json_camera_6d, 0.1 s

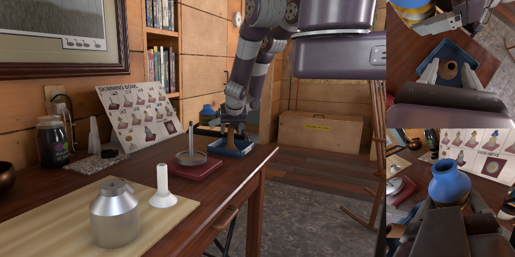R 69 -30 1171, -90 42 -13, -24 -22 95, 79. L 152 6 1060, 2 62 78, 100 0 -3, 56. Base. Camera 1103, -1 -97 -23
{"right": {"position": [0.069, -0.030, 1.171], "rotation": [-0.369, -0.880, -0.299, -0.238, -0.222, 0.946], "gripper": 0.079}, "left": {"position": [0.152, 0.006, 1.060], "rotation": [0.013, -0.783, 0.621, 1.000, -0.004, -0.026], "gripper": 0.056}, "base": [0.000, 0.000, 0.000]}

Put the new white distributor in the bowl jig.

{"right": {"position": [0.069, -0.031, 1.171], "rotation": [-0.368, -0.880, -0.299, -0.238, -0.222, 0.946], "gripper": 0.068}, "left": {"position": [0.150, 0.001, 1.040], "rotation": [0.014, -0.783, 0.622, 1.000, -0.003, -0.025], "gripper": 0.056}, "base": [0.000, 0.000, 0.000]}
